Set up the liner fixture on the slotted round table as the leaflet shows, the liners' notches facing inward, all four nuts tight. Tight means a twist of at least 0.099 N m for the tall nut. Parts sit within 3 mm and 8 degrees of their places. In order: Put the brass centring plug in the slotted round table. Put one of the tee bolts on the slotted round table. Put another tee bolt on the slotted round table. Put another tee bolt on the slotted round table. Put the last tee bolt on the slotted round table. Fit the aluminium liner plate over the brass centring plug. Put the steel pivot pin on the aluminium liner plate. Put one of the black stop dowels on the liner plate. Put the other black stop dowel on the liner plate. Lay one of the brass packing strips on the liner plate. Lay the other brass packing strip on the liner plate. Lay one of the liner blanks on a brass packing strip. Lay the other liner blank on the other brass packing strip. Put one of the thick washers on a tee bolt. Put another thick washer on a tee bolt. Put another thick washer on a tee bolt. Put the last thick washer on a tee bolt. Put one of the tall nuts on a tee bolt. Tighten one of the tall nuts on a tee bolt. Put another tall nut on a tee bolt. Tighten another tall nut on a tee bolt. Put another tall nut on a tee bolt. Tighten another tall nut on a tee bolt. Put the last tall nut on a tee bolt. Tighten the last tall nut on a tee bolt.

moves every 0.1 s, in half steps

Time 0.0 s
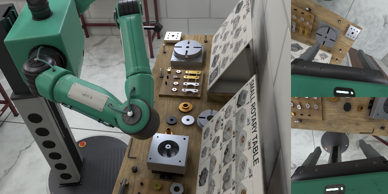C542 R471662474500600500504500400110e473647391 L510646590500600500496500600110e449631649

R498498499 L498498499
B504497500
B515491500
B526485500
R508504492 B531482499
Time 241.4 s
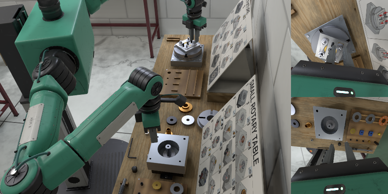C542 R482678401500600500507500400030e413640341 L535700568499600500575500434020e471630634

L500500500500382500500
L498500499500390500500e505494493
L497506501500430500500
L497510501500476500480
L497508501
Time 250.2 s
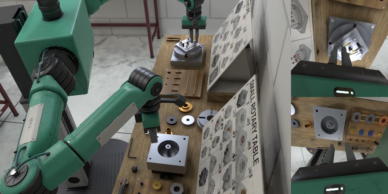C542 R482678400500600500507500400030e413640341 L535702567500600499407501536012e471634635

L498506504500620500500
L498506504502620501500
L498506504502622501500e504502495
L498506504500622500500
L498506504500622500500
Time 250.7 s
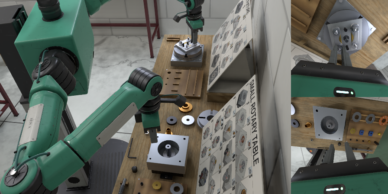C542 R482678401500600500507500400030e413640341 L534702567500600500479500598012e471634635

L498506504500620500500
L499508502500612500500
L499508502500572500500e504500495
L499508502500530500500e504498495
hold
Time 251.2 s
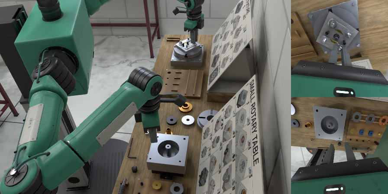C542 R482678401500600500507500400030e413640341 L534702567500600500561500579012e471635635

hold
L499498502500500500514
L501490503500494500508
L501488503500456500500
L497492503500412500500
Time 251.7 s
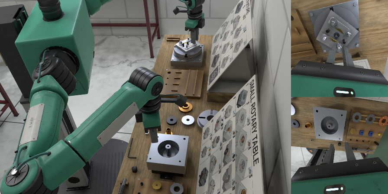C542 R482678401500600500507500400030e413640341 L535701567499600500550500587020e471634634

L495496502498392499500
L497498501498388499500e501494498
L499498502500386500500
L498498499500386500500
L496500500500388500500
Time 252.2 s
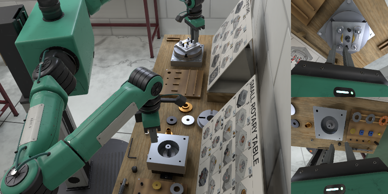C542 R482678401500600500507500400030e413641341 L535700568500600500461500592020e471633635

L497500503500388500500e501492498
L497498503500386500500
L497500501500394500500
L497506501500434500500
L500512500501476498480
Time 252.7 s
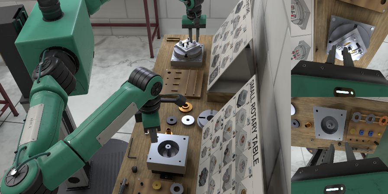C542 R482678401500600500507500400030e413641341 L534701568500600500401500515020e471632635

L499510502
L499506502500500500500
hold
hold
hold
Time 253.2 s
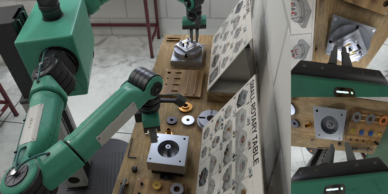C542 R482678401500600500507500400030e413640341 L535702568500600500401500513012e471633634

L497506501500546500500
L497506501500592500500
L497506501500610500500e503504497
L497506501499608502500
L497506501499584502500
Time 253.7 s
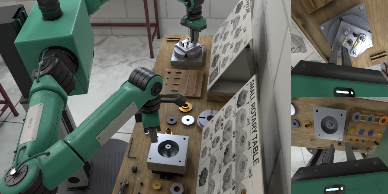C542 R482678401500600500507500400030e413640341 L535702567500600500439500579012e471633635

L497506501500556500500
L499500502500486500500
hold
hold
hold
hold
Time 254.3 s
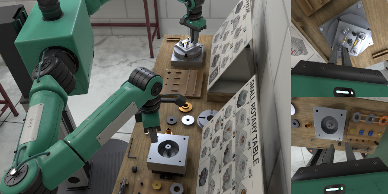C542 R482678401500600500507500400030e413640341 L535702567500600500439500579012e471634634

L499498502500500500514
L499498502500500500504
L497494501
L493478501
L488464493499496497514
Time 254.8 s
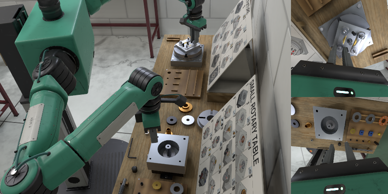C542 R482678401500600500507500400030e413640341 L535701567500600500438500579016e471633635

L474466469499486497500
L457480447500470500500e514484482
L446498429499448502500e523488473
L437514419500430500500e528496466
L432522419500424500500e528500464
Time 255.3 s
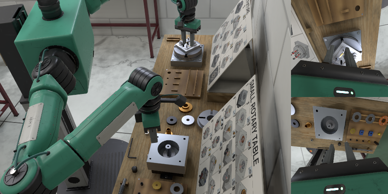C542 R482678401500600500507500400030e413640341 L526696555500600500418500557030e474630631

L432520419500422500500
L435518418500422500500
L433522417500420500500
L433524417498420499500
L432526419498422499500e537506440
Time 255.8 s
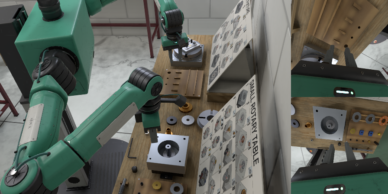C542 R482678400500600500507500400030e413640341 L507703529501600501402501481030e484631617

L432526421497422501500e536504431
L432524419499420502500e537510424
L433526417500420500500
L436526416500422500500
L437526419498424499500
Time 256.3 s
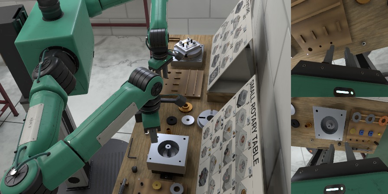C542 R482678400500600500507500400030e413640341 L492710509500600501434501425030e494634596

L439526424498430499500
L449530437500450500500
L463530454500470500500
L478526475
L489520491498496499500
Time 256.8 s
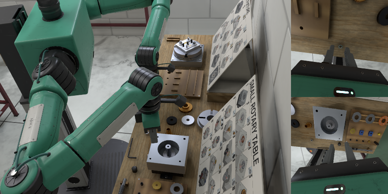C542 R482678400500600500507500400030e413640341 L479719491500600501475501403030e499641578

hold
hold
hold
L499510502
L498520504
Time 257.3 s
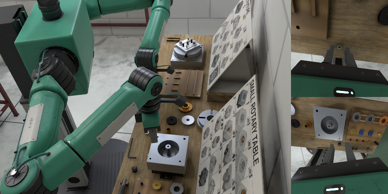C542 R482678400500600500507500400030e413640341 L479721490500600501475501403030e499642578

L497520503
L497514501
L497508501
hold
hold
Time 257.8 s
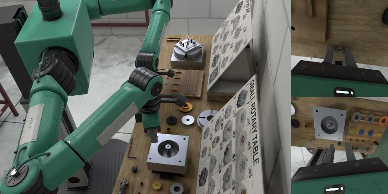C542 R482678400500600500507500400030e413640341 L479724490500600501475501403030e499645577

L497498501500500500470
hold
hold
hold
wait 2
L501484503
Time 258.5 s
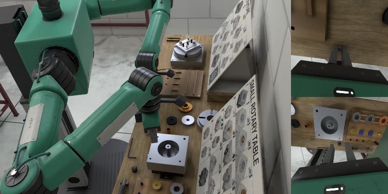C542 R482678401500600500507500400030e413640341 L479724490500600501475501403012e499645577

L505468509500496500500e501476509
L516452529500484500500
L526444552500472500500
L535448571500454500500
L540460580500440500500
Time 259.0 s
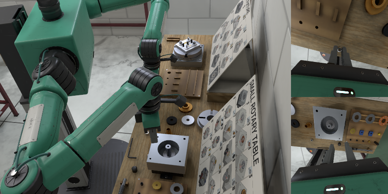C542 R482678401500600500507500400030e413640341 L484713500500600500496500400012e496637590

L544466586500434500500
L545470587500432500500e467480592
L547474588502432501500e465482583
L552474587502434501500e461484581
L553472586500434500500e458488578
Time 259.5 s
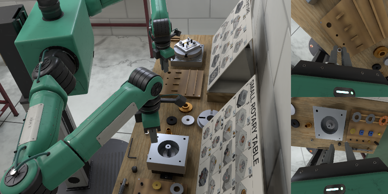C542 R482678400500600500507500400030e413640341 L497705523499600500555501417012e486632614

L551468585500434500500e457486571
L550468587502432501500e457486564
L552470587502432501500e458490558
L555472591501432498500e455488555
L554478593501434498500
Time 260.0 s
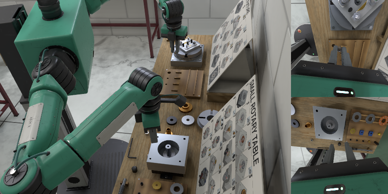C542 R482678401500600500507500400030e413640341 L509698544499600500591501460012e474629631

L555478591501434498500
L552476587500434500500
L551480585500438500500
L549488580502444501500
L541502567502460501500
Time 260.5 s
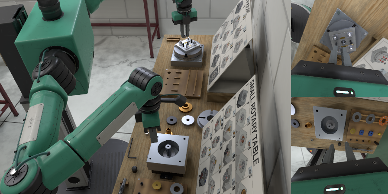C542 R482678401500600500507500400030e413640341 L524693570499600499597501523012e464628640

L530516552501478498500
L515522530501490498500
L503520512
L498512504e503500497
hold
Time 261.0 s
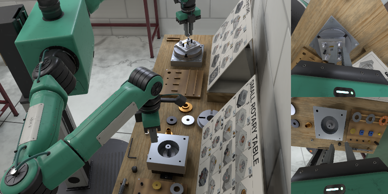C542 R482678401500600500507500400030e413640341 L529698577499600500594501534012e463630642

hold
hold
hold
L497502501
L496506500
L497506501
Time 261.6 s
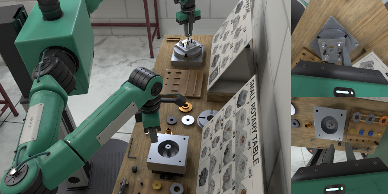C542 R482678401500600500507500400030e413640341 L528698577499600500594501534012e463630642

L497506501
L497508501
L497510503
L497508503
L497506501
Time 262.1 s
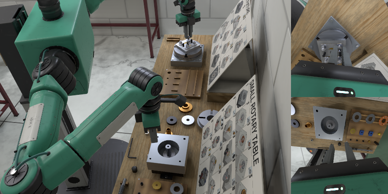C542 R482678401500600500507500400030e413640341 L528700578499600500594501534012e463631642

L497504501
hold
hold
L497500503500548500500
L497500503500596500500
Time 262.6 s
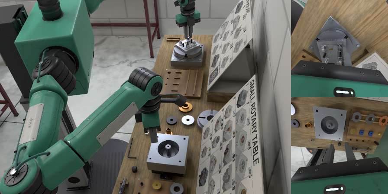C542 R482678401500600500507500400030e413640341 L528701577499600500598501521012e463632642

L497500503500616500500e503502497
L497500503500616500500
L497500503500616500500
L497500503500618500500e503502497
L497500503500616500500
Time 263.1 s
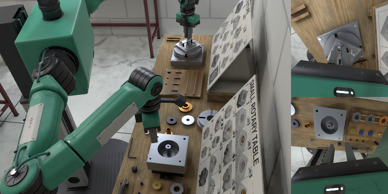C542 R482678401500600500507500400030e413640341 L528701577500600500565500424012e463633642

L498500504500616500500
L498500504500616500500
L498502504500616500500e503500497
L498500504500616500500
L498500504500618500500
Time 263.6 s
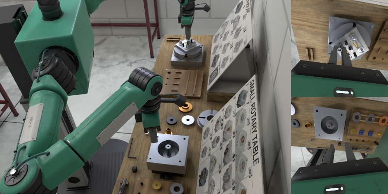C542 R482678401500600500507500400030e413640341 L528701577500600500463500407012e462633643

L498500504500616500500
L498500504501616498500e504498495
L498500504501616498500
L499500502502616501500
L497500501502618501500
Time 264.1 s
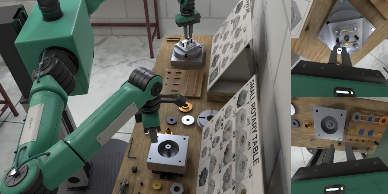C542 R482678401500600500507500400030e413640341 L528701578500600500401500489012e462634643

L497500501500616500500e503500497
L497500503500616500500
L497500503500618500500
L497500503500616500500
L497500503500616500500e503502497
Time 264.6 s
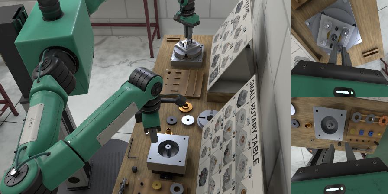C542 R482678401500600500507500400030e413640341 L528701577501600499443501582012e462635643

L497500501500618500500
L497500501502616501500
L497500501502616501500e503498497
L497500503500610500500
L497500503500568500500
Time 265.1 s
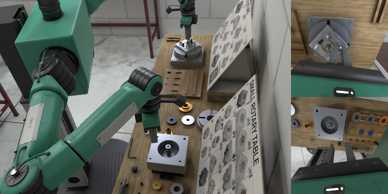C542 R482678401500600500507500400030e413640341 L528701577500600499544501590012e462635643

L497500503500526500500
hold
hold
L497496503500498500515
L497492503500490500508
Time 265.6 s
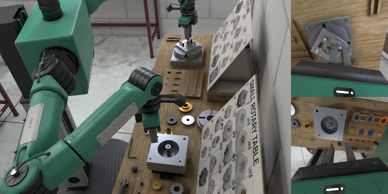C542 R482678401500600500507500400030e413640341 L528701577500600499555501584015e462636643

L497490501500450500500
L498494499500408500500
L500498500500386500500e503496497
L500500500500384500500
L499498502500384500500
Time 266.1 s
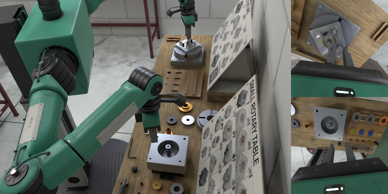C542 R482678401500600500507500400030e413640341 L528700578500600499490501599020e462635643

L497498501500382500500e504492495
L497498501500382500500
L497498501500382500500
L497500501500382500500
L499498502500382500500
